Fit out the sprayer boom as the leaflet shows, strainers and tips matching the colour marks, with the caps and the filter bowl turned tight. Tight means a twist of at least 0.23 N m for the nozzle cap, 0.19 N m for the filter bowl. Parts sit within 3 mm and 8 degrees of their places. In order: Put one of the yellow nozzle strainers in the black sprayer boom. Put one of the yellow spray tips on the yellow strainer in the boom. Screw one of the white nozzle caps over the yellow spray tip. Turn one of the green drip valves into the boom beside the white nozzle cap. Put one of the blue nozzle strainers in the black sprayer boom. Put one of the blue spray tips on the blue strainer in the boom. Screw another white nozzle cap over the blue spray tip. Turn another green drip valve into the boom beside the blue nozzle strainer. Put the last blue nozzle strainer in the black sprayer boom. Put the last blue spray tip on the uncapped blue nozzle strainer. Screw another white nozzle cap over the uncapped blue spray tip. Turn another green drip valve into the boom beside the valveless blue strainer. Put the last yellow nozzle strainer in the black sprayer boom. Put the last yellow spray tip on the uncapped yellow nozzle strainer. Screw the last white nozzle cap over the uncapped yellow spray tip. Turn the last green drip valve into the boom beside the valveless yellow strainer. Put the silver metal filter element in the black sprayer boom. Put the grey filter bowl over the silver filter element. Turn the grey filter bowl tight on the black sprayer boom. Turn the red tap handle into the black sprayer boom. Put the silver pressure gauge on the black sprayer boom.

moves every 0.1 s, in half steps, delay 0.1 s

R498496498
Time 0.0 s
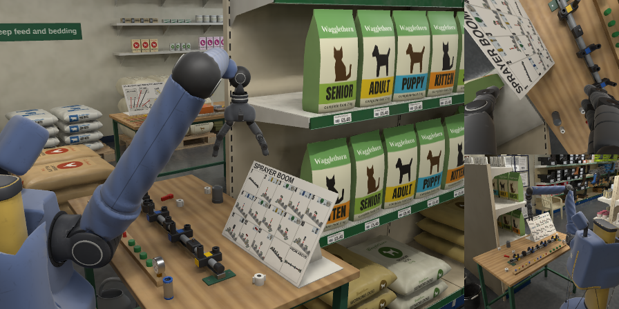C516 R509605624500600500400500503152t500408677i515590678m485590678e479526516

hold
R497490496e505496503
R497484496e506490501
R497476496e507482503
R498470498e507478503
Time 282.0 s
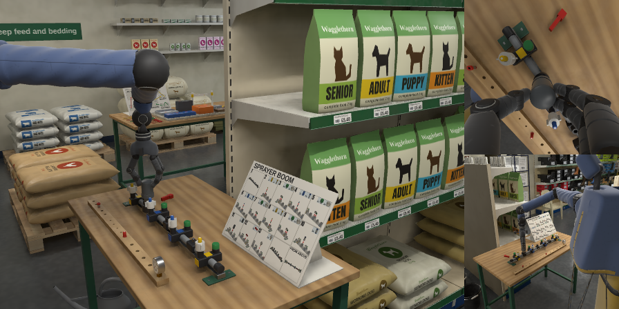C516 R414647658500600500600500492038t500470676i515530678m485530678e441525561

R498508498500498500500
hold
R496500501
hold
R498496498
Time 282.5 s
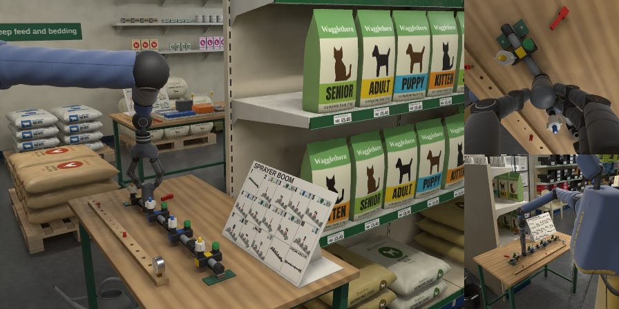C516 R414649659499600500600501493038t500470676i515530678m485530678e441526561

hold
hold
R495498497
R495502497
R498504498
R498506498
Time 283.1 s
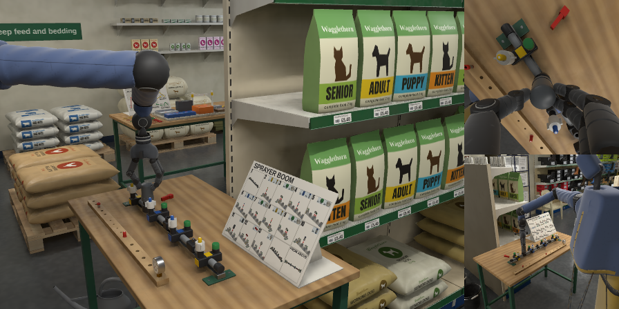C516 R414650658499600500600501493038t500470676i515530678m485530678e441526562

R496506499
R496506499
R498506498
R498506498502500500500
R497506496
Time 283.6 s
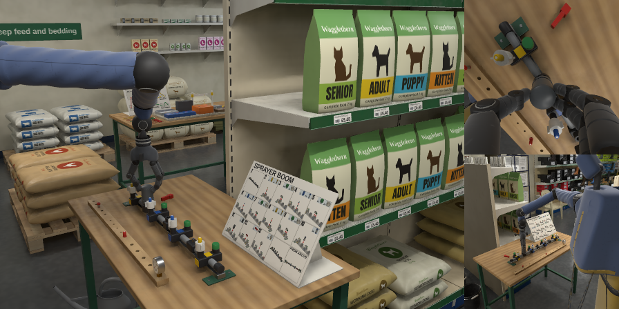C516 R414652658500600500600500493038t500469676i515530678m485530678e441526562

R497508496
hold
hold
R498508498500510500500
R498508498500522500500
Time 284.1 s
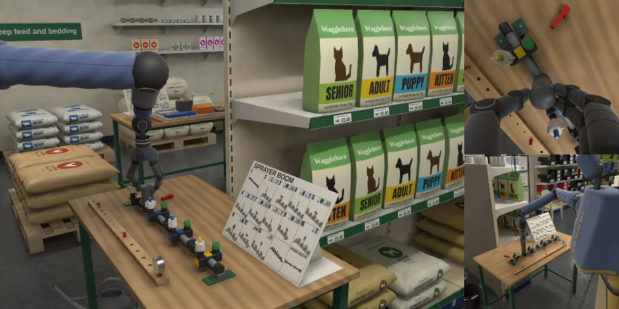C516 R414652658500600501600500492038t500469676i515530678m485530678e441527562

R498506498500536500500
R498506498498546500500
R498506498500558500500
R498506498500566500500
R497506496500570500500
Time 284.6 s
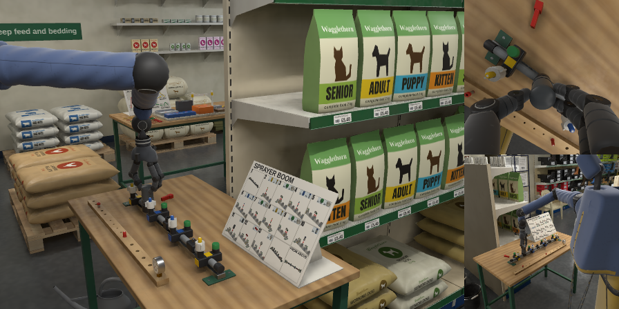C516 R414652659500600500588500453038t500469676i515530678m485530678e440527562

R498506498500570502500
R498506498500570500500e500498500
R499504496500570500500
R497504496500570500500
R497504496500572500500
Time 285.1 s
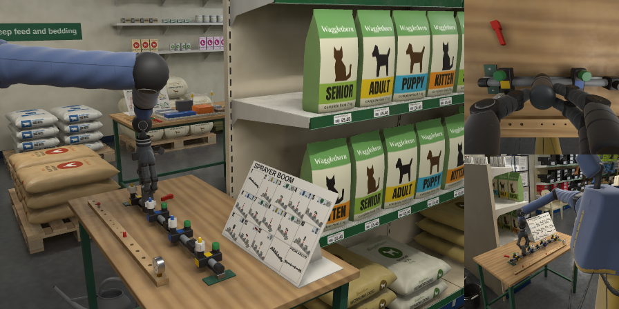C516 R414652659500600500537500407038t500469676i515530678m485530678e440527562

R497504496500572500500
R497504496500570500500
R497504496500570500500
R497504496500568500500
R497502496500562500500
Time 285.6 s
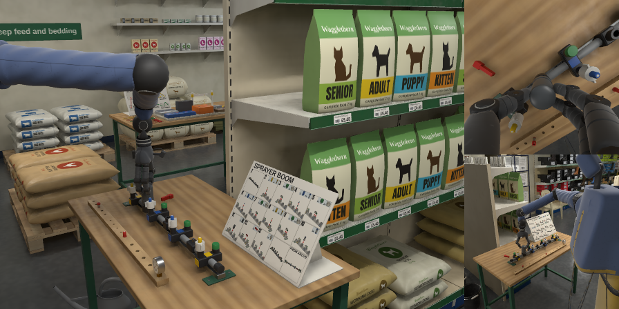C516 R414652659500600500480500402038t500469676i515530678m485530678e440528562

R497502496500554500500e500498500
R497502496500542500500
R497502496500530500500
hold
R497502496500506500500
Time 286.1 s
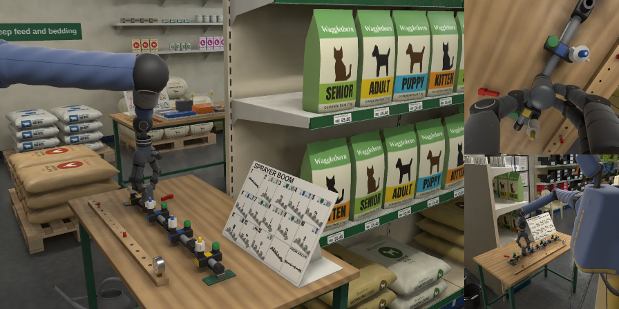C516 R414652659500600500444500417038t500469676i515530678m485530678e440528561

hold
hold
R497502496500510500500
R497502496500522500500
R497502496500536500500
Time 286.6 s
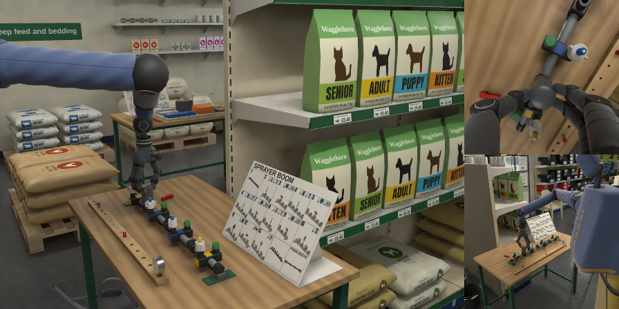C516 R414652659500600500437500422038t500469676i515530678m485530678e440528561

R497502496500550500500
R497502496500562498500
R497502496500570498500
R497502495500572500500
R497502495500574500500
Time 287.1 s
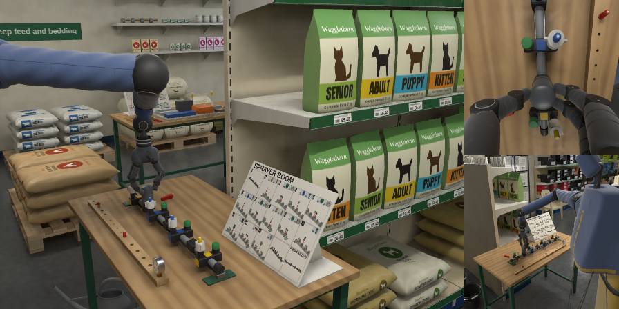C516 R415652659500600500408500461038t500469676i515530678m485530678e440529561

R497502495500574500500
R497502495500574500500e500498502
R497502496500574500500
R497502496500574500500
R497502496498576500500
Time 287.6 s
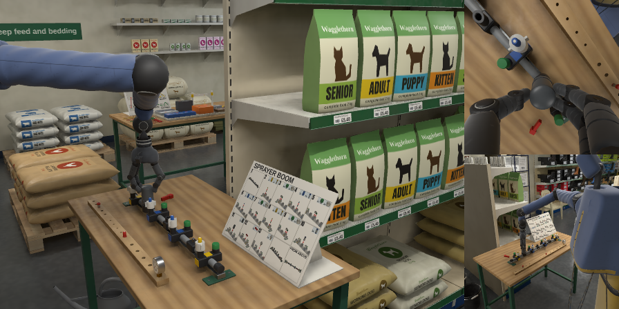C516 R415652658500600500404500527038t500469676i515530678m485530678e440529560

R497502496498576500500
R497502496500574500500
R497502496500574500500
R495502497500574500500
R495502497500574500500
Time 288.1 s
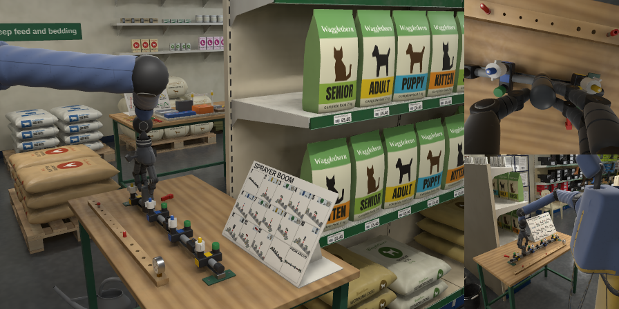C516 R415652658499600500443500582038t500469676i515530678m485530678e440530560

R495502497498574500500e499498504
R495502497498574500500
R495502497500574498500
R495502497500574498500
R495502497500574500500
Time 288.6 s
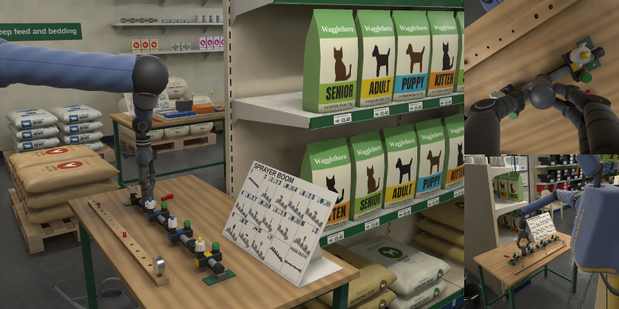C516 R414653658500600500507500600038t500469676i515530678m485530678e440529560

R495502497500574500500
R495502497500574500500
R495502497500574500500
R495500497500566500500
R497500496498556500500e501498504
